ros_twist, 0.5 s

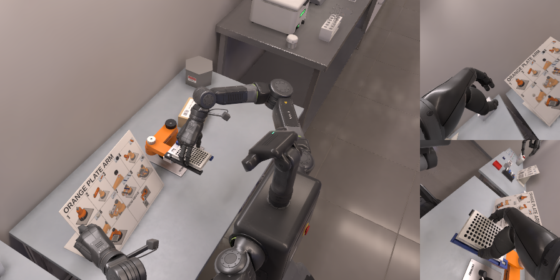R 401 -160 242, -1 -1 -100, -2 100 -1, 76, tips 15 2 125, 24 93 126, 6 93 125, -10 43 56, -22 41 51. L 400 369 372, 51 -14 -85, -82 22 -53, 30, tips 15 -24 124, 24 -69 126, 6 -69 125, -10 -40 66, -22 -40 59. Base. Camera -118 743 1423, 31 -62 -73, -86 -51 7

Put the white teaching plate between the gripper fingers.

right_twist: {linear: {x: 0.004, y: -0.001, z: -0.012}, angular: {x: 0.00, y: 0.00, z: 0.00}}
right_gripper: {position: 0.061}
right_thumb: {thumb_x: -0.003, thumb_y: 0.000, thumb_z: 0.000}
right_index: {index_x: 0.000, index_y: 0.000, index_z: 0.000}
right_middle: {middle_x: 0.000, middle_y: 0.000, middle_z: 0.000}
right_ring: {ring_x: 0.000, ring_y: 0.000, ring_z: 0.000}
right_little: {little_x: 0.000, little_y: 0.000, little_z: 0.000}
left_twist: {linear: {x: 0.000, y: 0.000, z: 0.000}, angular: {x: 0.00, y: 0.00, z: 0.00}}
left_gripper: {position: 0.030}
left_thumb: {thumb_x: 0.000, thumb_y: 0.000, thumb_z: 0.000}
left_index: {index_x: 0.000, index_y: 0.000, index_z: 0.000}
left_middle: {middle_x: 0.000, middle_y: 0.000, middle_z: 0.000}
left_ring: {ring_x: 0.000, ring_y: 0.000, ring_z: 0.000}
left_little: {little_x: 0.000, little_y: 0.000, little_z: 0.000}
cmd_vel: {linear: {x: 0.000, y: 0.000}, angular: {z: 0.000}}
